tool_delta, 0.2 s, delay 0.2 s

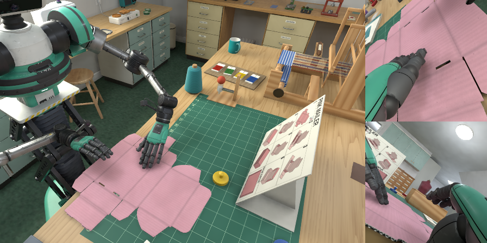R -278 697 609, 69 58 -43, 50 -81 -31, 96, tips 15 -13 123, 21 106 124, 4 106 125, -13 107 122, -28 104 102. L -99 746 697, -1 100 -1, 37 1 93, 29, tips 55 -104 74, 26 -142 99, 4 -155 100, -17 -145 97, -40 -121 88. Base. Camera 1615, 2 64 77, 100 -3 0

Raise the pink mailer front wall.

R500518491507500500500t500501500i500500500m500500500r500500500 L501501504498500501499i501497495m500503504r500500500l499498497 B500500500
